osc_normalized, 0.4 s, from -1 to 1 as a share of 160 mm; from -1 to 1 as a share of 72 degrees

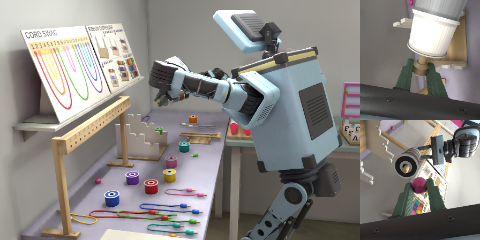R 538 -28 329, 0 100 -8, -72 5 70, 25. L 538 240 283, 66 6 -75, -75 -4 -66, 24. Base. Camera -644 1406 685, 64 -71 -29, -75 -66 -2

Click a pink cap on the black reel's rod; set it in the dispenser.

[0.035, 0.044, -0.163, 0.014, 0.000, 0.007, 1.00, 0.000, 0.000, 0.000, 0.000, 0.000, 0.000, 1.00, 0.000, 0.000, 0.000]
